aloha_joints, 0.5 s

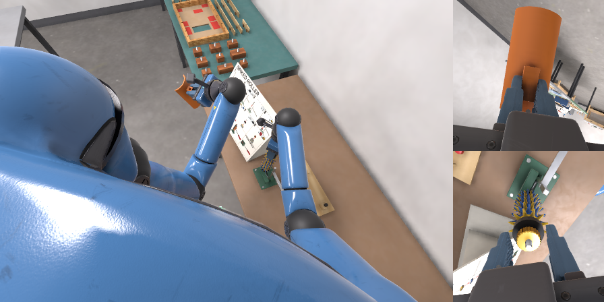R joints -33 25 80 0 -105 123, 500 58 1012, 0 0 -100, -100 0 0, 44. L joints 2 8 121 -57 -103 -106, 470 408 1200, 14 82 -56, -95 -5 -32, 17. Torso joints 842. Base. Camera 85 33 1747, 39 23 -89, 51 -86 0
[0.027, 0.148, 2.108, -0.992, -1.802, -1.857, 0.19, -0.576, 0.432, 1.391, 0.002, -1.828, 2.145, 0.47, 0.842, 0.000, 0.000, 0.000]

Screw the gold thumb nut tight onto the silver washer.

[0.026, 0.148, 2.109, -0.993, -1.802, -1.857, 0.10, -0.576, 0.431, 1.394, -0.002, -1.829, 1.532, 0.47, 0.842, 0.000, 0.000, 0.000]
